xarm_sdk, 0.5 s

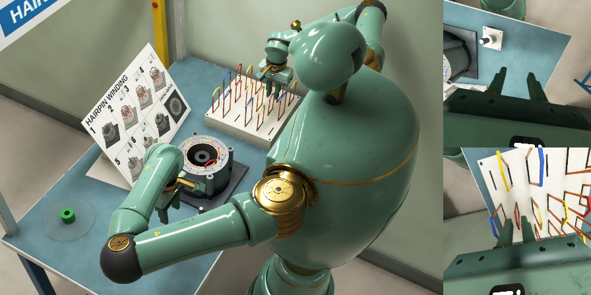R 327 -432 138, 0 0 -100, 100 1 0, 18. L 329 207 221, -1 0 -100, 0 100 0, 44. Base. Camera -148 823 1334, 31 -59 -74, -87 -49 2
right.set_servo_cartesian([327.0, -431.9, 137.8, -179.8, 0.0, 90.5])
right.set_gripper_position(143)
left.set_servo_cartesian([328.6, 206.8, 221.3, -179.9, -0.4, -180.0])
left.set_gripper_position(339)
base.move(0.0, 0.0, 0.0)

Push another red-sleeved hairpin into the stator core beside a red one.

right.set_servo_cartesian([327.5, -431.8, 138.1, -179.9, -0.1, 90.6])
right.set_gripper_position(4)
left.set_servo_cartesian([328.7, 206.9, 221.2, -179.9, -0.4, -180.0])
base.move(0.0, 0.1, 0.0)
